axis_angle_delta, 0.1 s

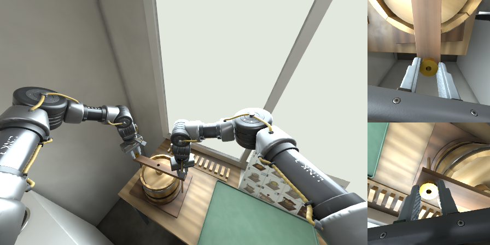R 477 48 259, 0 0 -100, -32 95 0, 29. L 563 331 261, 0 0 -100, -84 54 0, 28. Base. Camera 138 9 863, 78 7 -62, 9 -100 0

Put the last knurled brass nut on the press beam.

right position: -0.2 -0.1 0.2; rotation: -0.17 0.83 0.52 0.2; gripper: 0.0
left position: 0.1 0.0 0.2; rotation: 0.57 -0.70 0.44 0.4; gripper: 0.0
base: 0.0 0.0 0.0
